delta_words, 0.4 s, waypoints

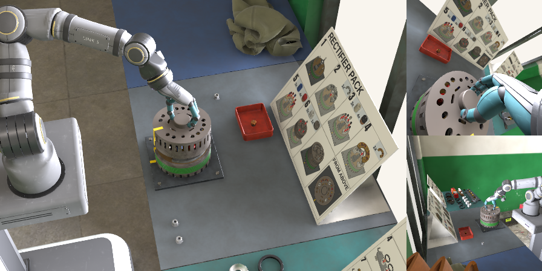R -78 1133 1016, -6 99 -13, 92 0 -40, 38, tips 13 14 104, 20 65 105, 6 65 105. Base. Camera 1279, -2 76 65, 100 2 0

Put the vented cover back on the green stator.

R left 1 near 5 tipaway 3 cw 4 tipright 2 close 15t502520496i499489498m500490498
